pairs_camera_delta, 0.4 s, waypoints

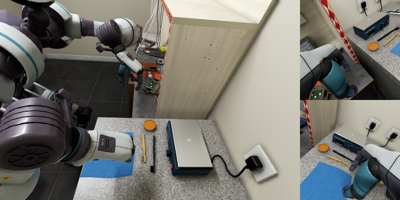R -109 166 423, -20 56 80, 98 9 18, 32, tips 21 21 153, 22 92 155, 8 54 93. L -98 -71 696, -16 79 60, -97 -22 4, 29, tips 21 -23 153, 22 -92 155, 9 -54 93. Camera 647, 8 -71 -70

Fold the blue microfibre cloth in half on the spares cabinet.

R: position x=-31 y=+11 z=+5 rotation rx=+2.2 ry=-1.3 rz=+1.3 grip=-3 thumb thumb_x=+0 thumb_y=+4 thumb_z=+1 index index_x=+1 index_y=+0 index_z=+0 middle middle_x=+0 middle_y=+0 middle_z=+0 | L: position x=-30 y=+89 z=-108 rotation rx=-2.0 ry=-9.1 rz=-4.7 grip=+1 thumb thumb_x=+0 thumb_y=+0 thumb_z=+0 index index_x=+0 index_y=+0 index_z=+0 middle middle_x=-1 middle_y=+0 middle_z=+0
